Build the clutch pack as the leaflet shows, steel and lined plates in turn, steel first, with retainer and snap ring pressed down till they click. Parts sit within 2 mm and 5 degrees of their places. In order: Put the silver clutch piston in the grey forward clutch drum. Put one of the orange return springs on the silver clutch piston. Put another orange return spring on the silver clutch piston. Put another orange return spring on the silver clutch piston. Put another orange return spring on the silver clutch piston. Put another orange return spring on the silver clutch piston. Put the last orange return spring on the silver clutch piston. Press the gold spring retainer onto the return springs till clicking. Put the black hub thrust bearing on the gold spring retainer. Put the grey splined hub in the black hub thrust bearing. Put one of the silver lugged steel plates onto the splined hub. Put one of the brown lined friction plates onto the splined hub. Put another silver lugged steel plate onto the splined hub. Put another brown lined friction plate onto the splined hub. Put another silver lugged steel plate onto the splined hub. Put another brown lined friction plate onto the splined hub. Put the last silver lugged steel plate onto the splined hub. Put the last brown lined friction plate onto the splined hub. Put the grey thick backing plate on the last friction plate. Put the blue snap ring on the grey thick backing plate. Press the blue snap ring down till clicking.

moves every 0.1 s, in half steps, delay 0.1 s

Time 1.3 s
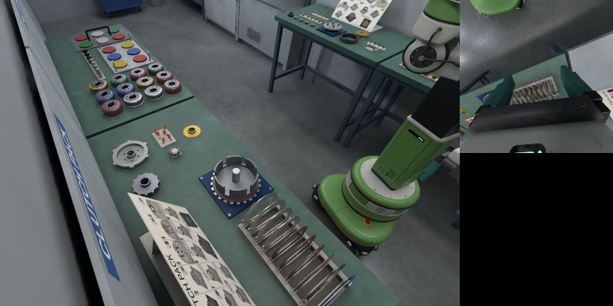C549 R637630328500600500537500407094e714580356

hold
B501498500
B504494502
B509489504
B514483505
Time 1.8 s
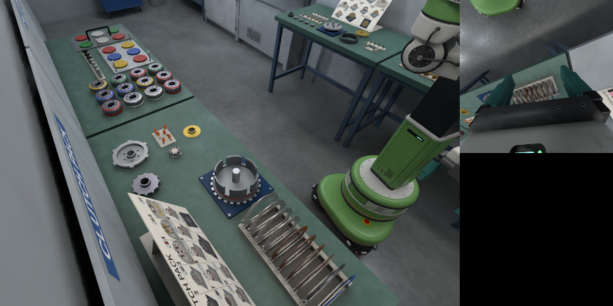C549 R635630329500600500537500407094e713580357

B518477506
B521472508
B525467510
B530462511
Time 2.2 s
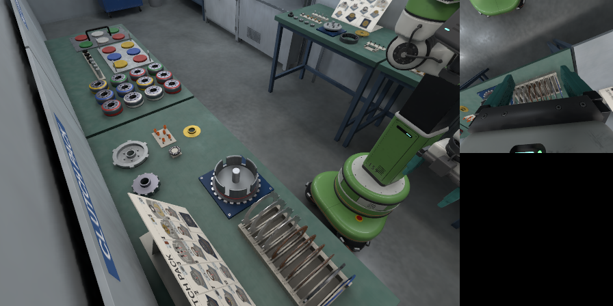C549 R626630334500600500539500408094e704580363

B533457512
B536454514
B539451515
B541448515
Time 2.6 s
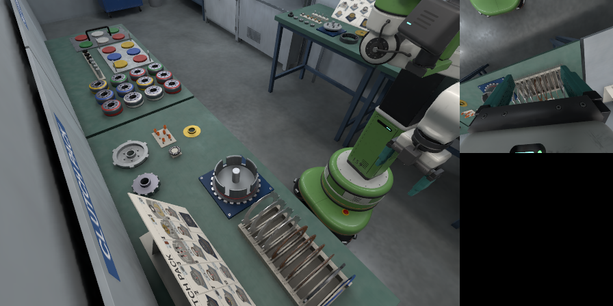C549 R611630342500600500543500410094e688580373

B542446516
B543444516
R500500500 B544443516
B545443517
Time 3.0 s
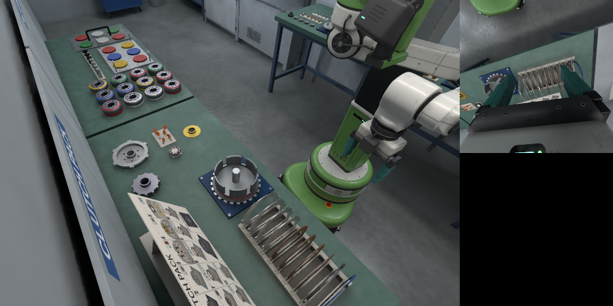C549 R590630351500600500547500412094e667580386

B544444517
B543445516
B542446515
B540448515
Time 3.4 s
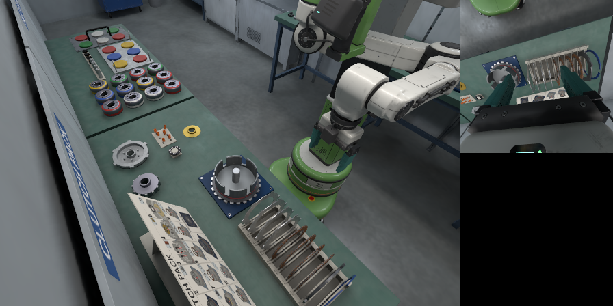C549 R569630360500600500551500414094e643580398

B538452514
B535455513
B532458512
B529463511
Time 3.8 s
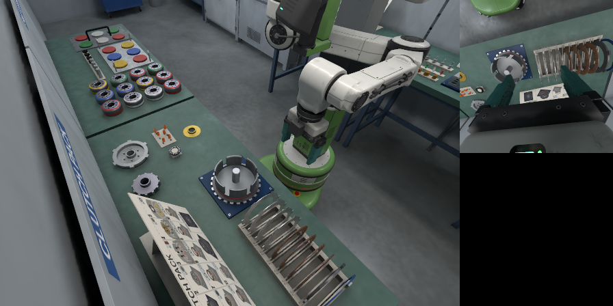C549 R550630366500600500555500416094e623580408

B525468510
B521473508
B517478506
B513483505
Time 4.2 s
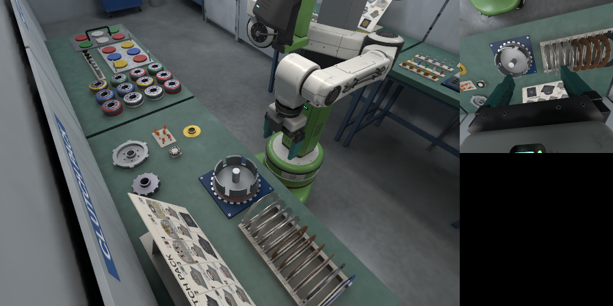C549 R538630370500600500557500418094e608580414

B508489503
hold
hold
hold
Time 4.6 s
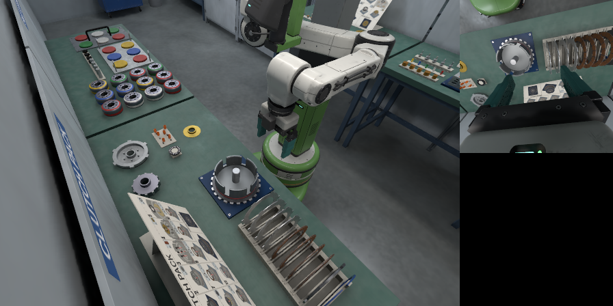C549 R535630370500600500558500418094e603580416

hold
hold
hold
R489506505500500500460
R473512508
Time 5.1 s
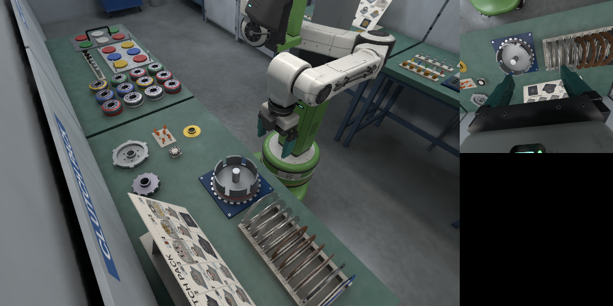C549 R535630370500600500558500418094e603580416

R450526515
R429536522500498500500
R414544527
R407548531500498500500e444522443
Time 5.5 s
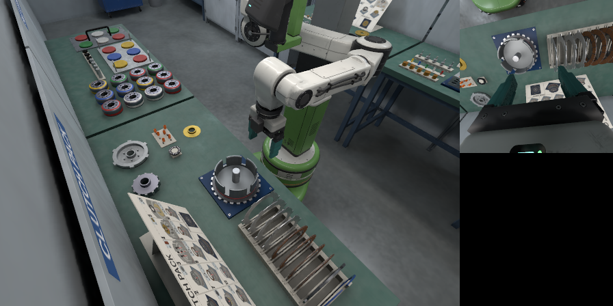C549 R526635373500600500558500419080e599583410

R405548531500498500500
R405548531500496500500
R405548531
R405548533500498502500e420554452
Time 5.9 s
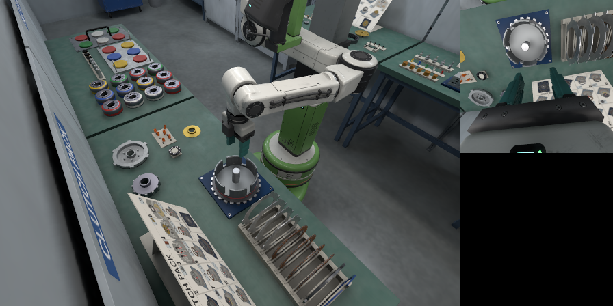C549 R506645379501600500560500420054e586588398

R405548535500498502500e415560457
R405550535500496500500e409554461
R406548537498496500500e408540465
R406548537498496500500e410538471
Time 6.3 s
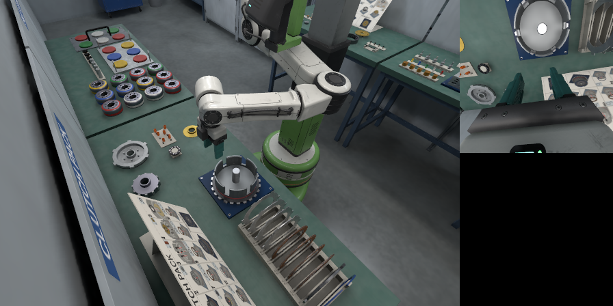C549 R486656386500600500562500421054e569599389

R406546539500496502500e403532477
R406546539500496500500
R409546541500496500500
R409546543500496502500
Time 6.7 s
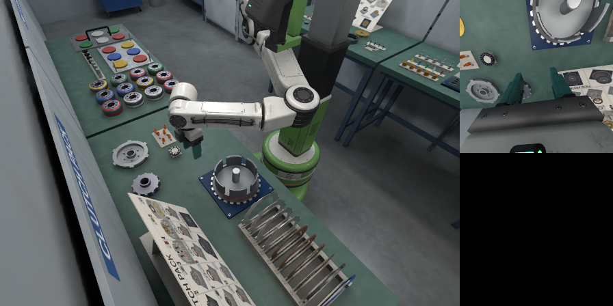C549 R467666394501600500564500423054e548606384

R408546545500496502500
R408546545498496500500e399528506
R408546545498496500500e400526512
R410544545500496502500e403524517
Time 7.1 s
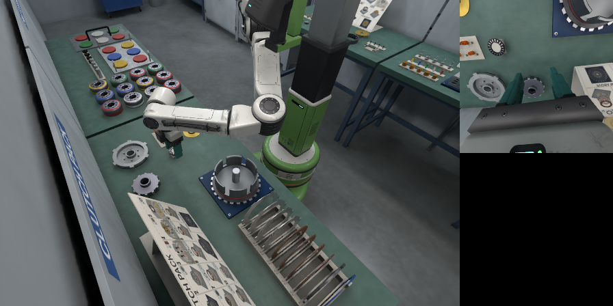C549 R448675403501600500566500425054e527613384

R408544545500496502500
R408544545500496502500
R408544547500494500500
R410544545498494500500
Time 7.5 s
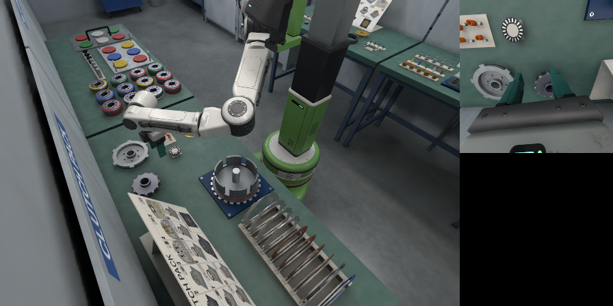C549 R428685413500600500568500427054e507618388

R408542545498496502500e408512545
R408542545500496502500
R408542545500494502500
R410544545498494502500
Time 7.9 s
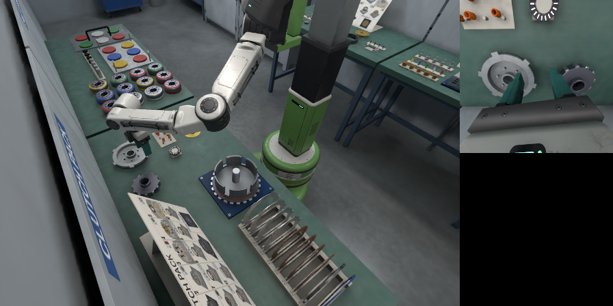C549 R409694422501600500571500430054e487622398

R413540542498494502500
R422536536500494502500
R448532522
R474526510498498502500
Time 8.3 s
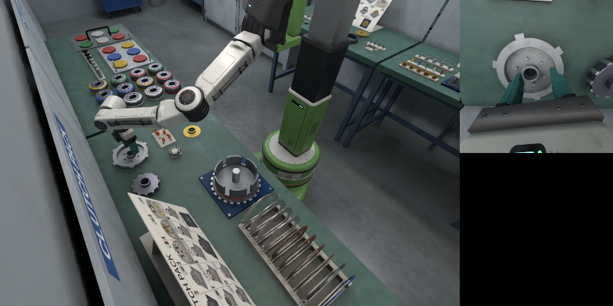C549 R392703431501600500574500433054e470625413

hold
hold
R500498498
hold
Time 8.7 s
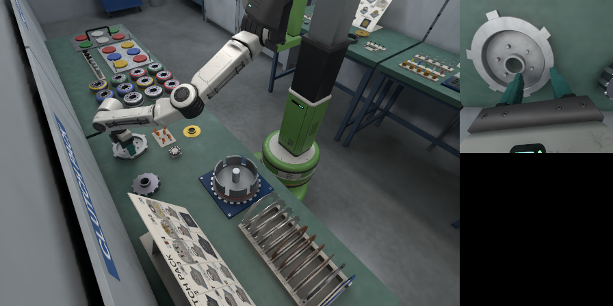C549 R388707432500600500575500434054e467626417

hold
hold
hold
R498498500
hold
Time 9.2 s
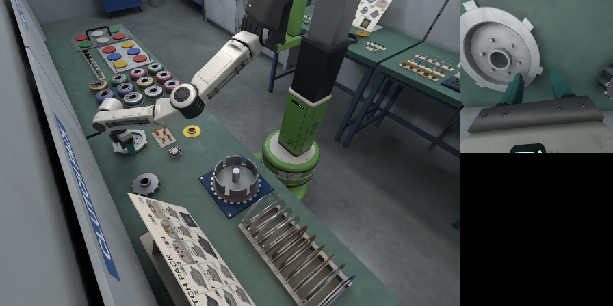C549 R388707432500600500575500434054e467626417

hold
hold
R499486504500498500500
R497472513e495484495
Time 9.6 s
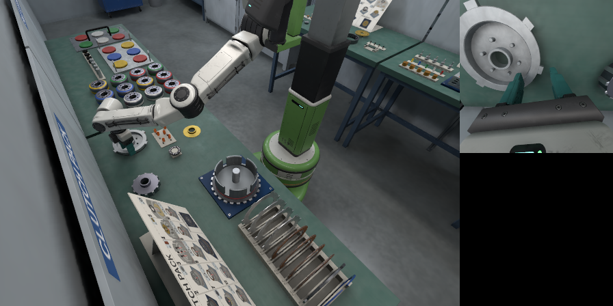C549 R388706432500600500575500434054e466626417

R490466539502496500500e484480503
R482474567502494500500
R479494580500494500500
R482512574500494498500
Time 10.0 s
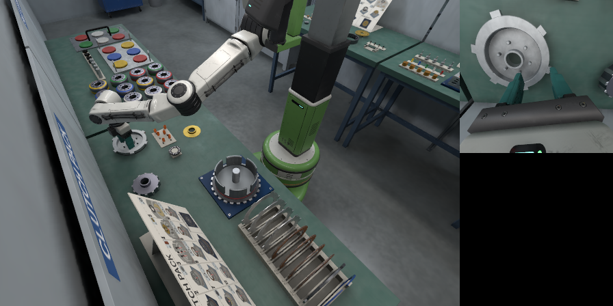C549 R386701440500600501577500436054e464623419

R489526550
R493528524500496500500
R499520506
hold
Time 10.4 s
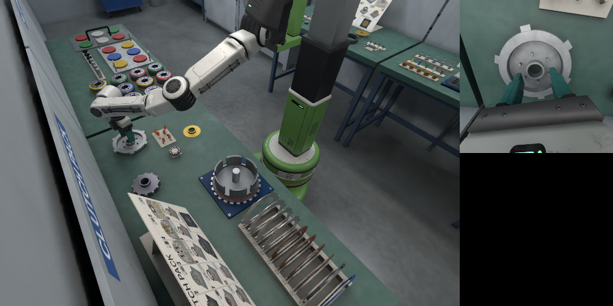C549 R383705450501600500579499439054e459625427

R500500500
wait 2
R500500500
R500502500
R500506502
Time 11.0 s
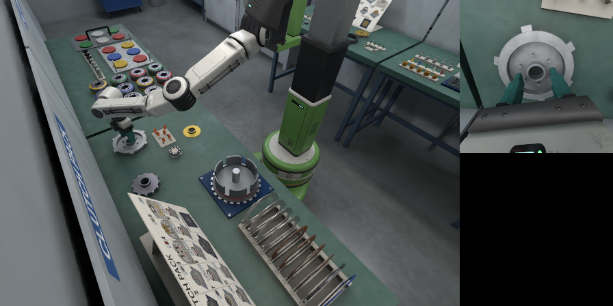C549 R383706451500600500579500439054e459625427

R500508502
R500510502
R500510500500502502500
R500510500
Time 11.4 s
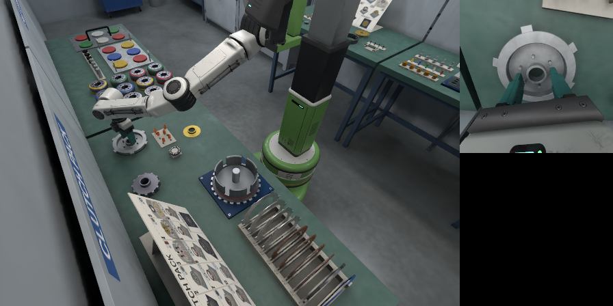C549 R383708451500600500579500439054e459626428

R500508500
R500508500500500500460
R500508500500498500460
R500506500500498500460
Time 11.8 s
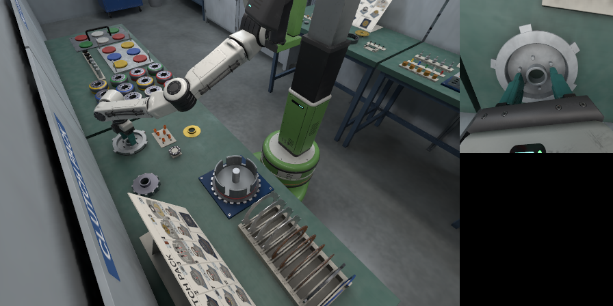C549 R383710451500600500579500438054e459627428

R500502502500500500500
R500500500500500500460
R500498500500500500460
R500498500500500500490
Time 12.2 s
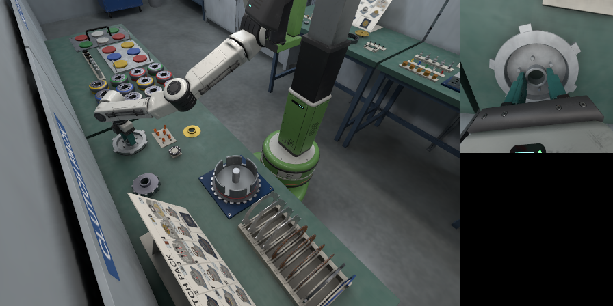C549 R383711451500600500579500439041e459628429

R500498500500500500490
R500498500500500500490
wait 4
R500486500
R506470499
R524446489500498500500e520480452
R548430477500496500500e539478428
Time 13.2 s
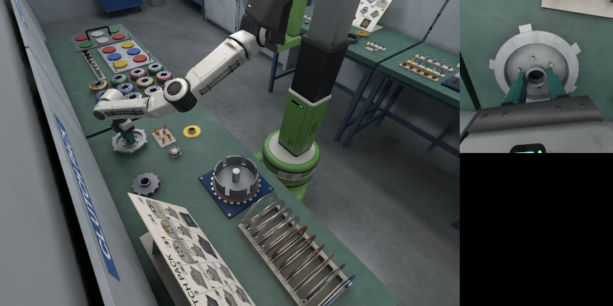C549 R384707451500600500579500439041e460627428

R570434464500496500500e561486415
R587446458500496500500e575492414
R598458454500496500500e584496418
R600462453500496498500e588498427
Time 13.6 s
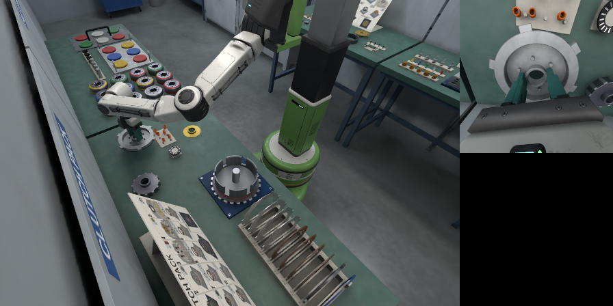C549 R399696443499600500581501441041e471624411

R600470453502494498500e592498434
R602474453e595496440
R604476450500494500500e601494447
R602476453e603494455
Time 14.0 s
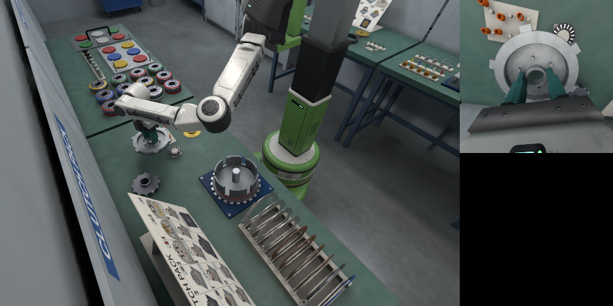C549 R420691433499600500583500444041e490624397

R602478453500496498500e604492461
R602480453502494498500e607490466
R604480452e612486471
R604478450500496500500e614484479
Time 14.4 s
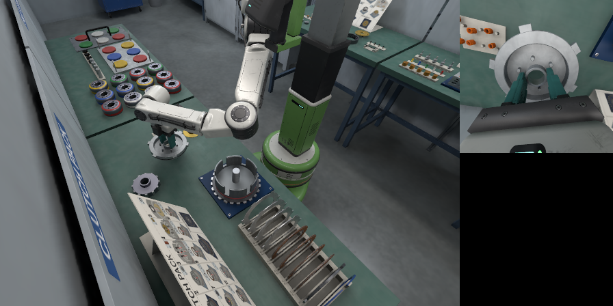C549 R440687424500600500585500447041e512623389

R604480450500496500500e616482487
R602480453500494500500e618478494
R602480453500494498500e617474501
R602478451500494498500e617472509
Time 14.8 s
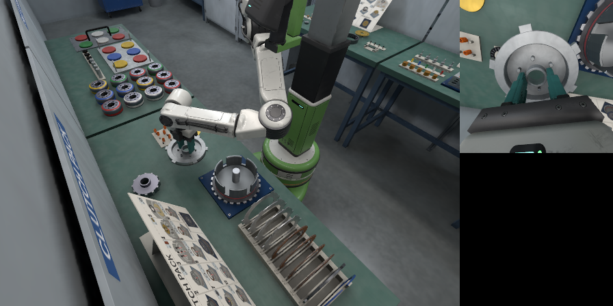C549 R462684414499600500587501450041e537619386

R602480451e618472517
R602480451500496500500e618468525
R602480453500494500500e614466532
R602480453500494500500e609462539
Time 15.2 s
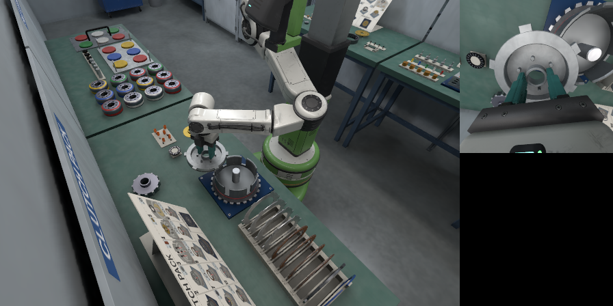C549 R483680403499600500588500453041e561614389

R600486453500494500500e603466547
R596492454e591472551
R580502462502496498500e571482544
R559512472e546492533
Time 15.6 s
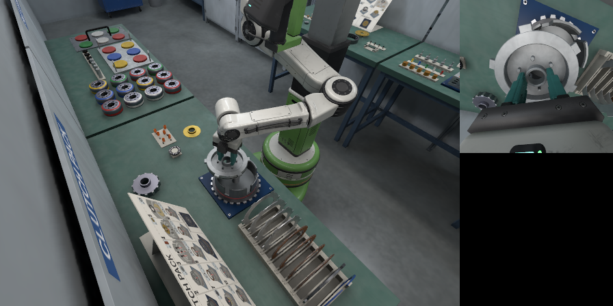C549 R503679394499600500590501456041e583607399

R535520484e525502521
R517522492e510506510
R504512499e503506503
Re500502500
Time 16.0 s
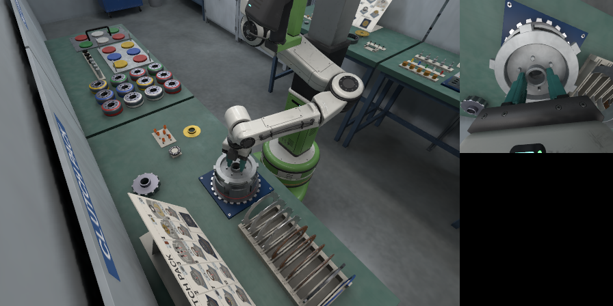C549 R509684391500600500590500456041e589607404

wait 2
R500496500
R500500500498496500500
R500504502498494500500
R500506502
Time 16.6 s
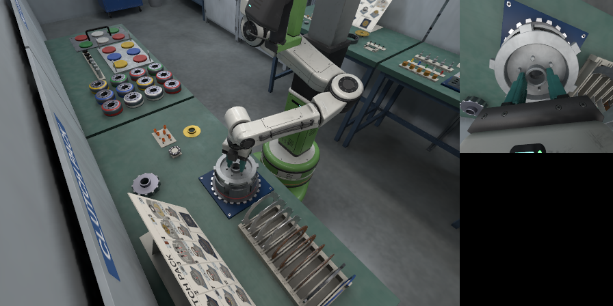C549 R509684391500600500590500457041e589608404

R500506502500498500500
R500506500
R500506500
R500506500
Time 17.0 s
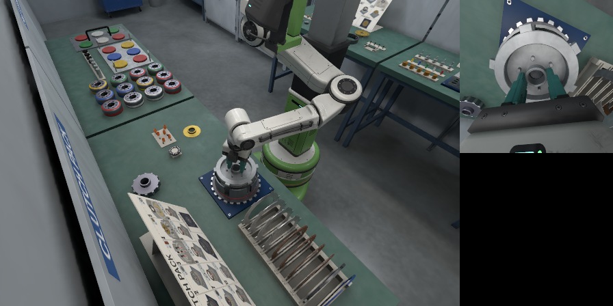C549 R509686391500600500591500459041e589610405

R500506500
R500506500
R500506500
R500506500
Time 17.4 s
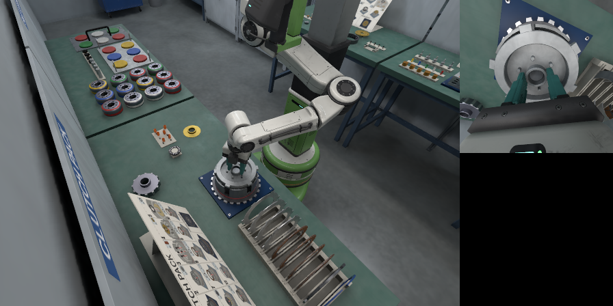C549 R510689391500600500591500459041e589611405

R500506500
R500506500
R498506500
R498508500
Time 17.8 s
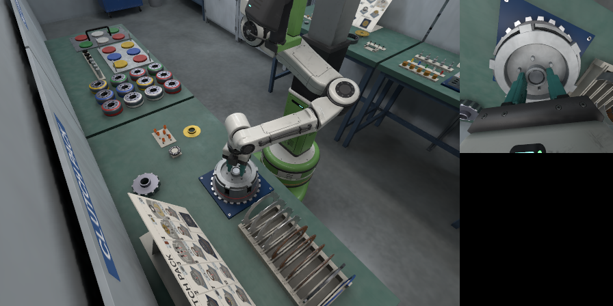C549 R510691391500600500591500459041e589612405

R500508500
R500510500e500502500
R500508500498498500500e496502499
R500506500e498502500
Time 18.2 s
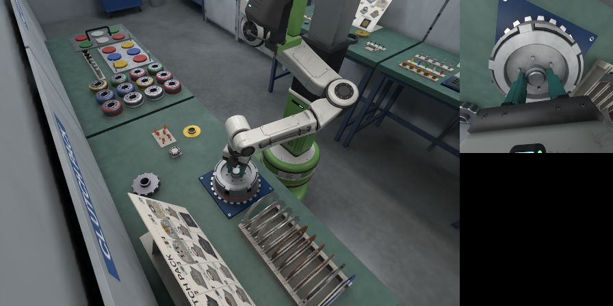C549 R510693391500600500591500459041e588614406

R500506500e498504500
R498506500e498504500
R498506500
R500506500
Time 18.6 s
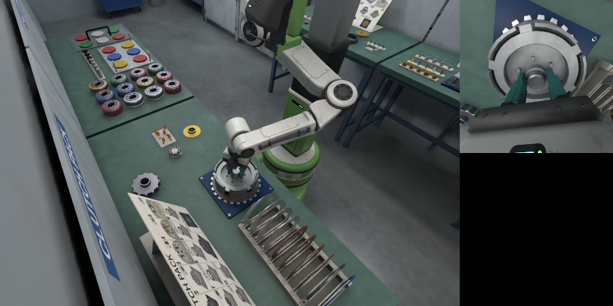C549 R510696391500600499591500459041e588614406

R500508500
R498508500
R498508500
R498506500
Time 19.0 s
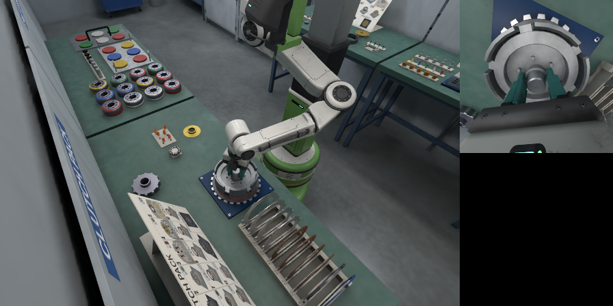C549 R510698391500600500591500459041e588616406

R498506500
R500506500
R500508500
R500506500
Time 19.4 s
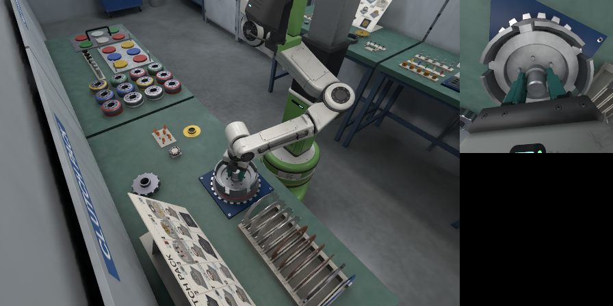C549 R510700391500600499591500459041e587617406

R498504500
R498502500
R498502500
hold
